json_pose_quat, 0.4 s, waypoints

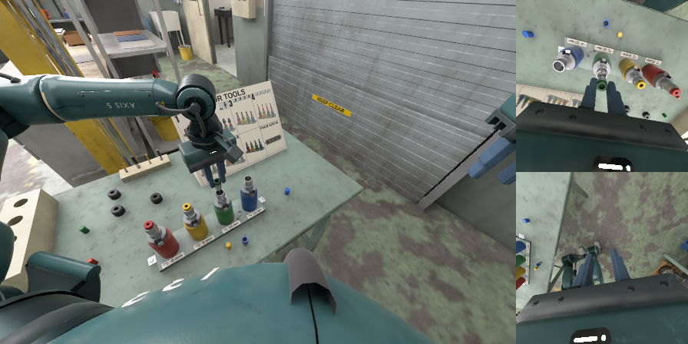R 393 -323 1104, 0 -1 -100, -12 -99 1, 31. L 384 181 979, 0 0 -100, -71 70 1, 19. Base. Head 12 46. Camera 108 17 1321, 68 14 -72, 21 -98 0
{"right": {"position": [0.393, -0.323, 1.104], "rotation": [0.003, 0.998, -0.060, -0.001], "gripper": 0.031}, "left": {"position": [0.384, 0.181, 0.979], "rotation": [0.001, 0.385, -0.923, -0.002], "gripper": 0.019}, "base": [0.000, 0.000, 0.000], "head": [0.208, 0.801]}

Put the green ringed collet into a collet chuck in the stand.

{"left": {"position": [0.385, 0.181, 0.969], "rotation": [-0.001, 0.384, -0.923, 0.002], "gripper": 0.010}, "head": [0.206, 0.800]}
